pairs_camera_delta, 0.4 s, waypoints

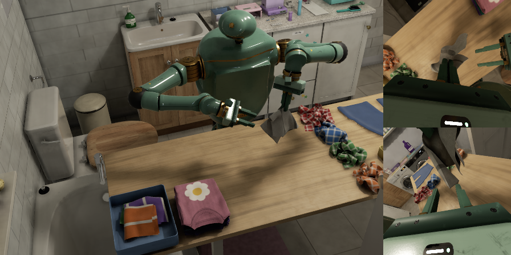R 257 -32 1666, 94 32 10, -23 82 -52, 40. L 369 -78 1569, -10 91 41, -81 -31 49, 2. Base. Camera 1243, -7 -78 -62

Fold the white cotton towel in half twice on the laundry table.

R: position x=+10 y=-1 z=+7 rotation rx=-12.0 ry=+1.7 rz=+4.4 | L: position x=+0 y=+0 z=-1 grip=+1 | base forward=+0 left=+0 turn_left=+0.0
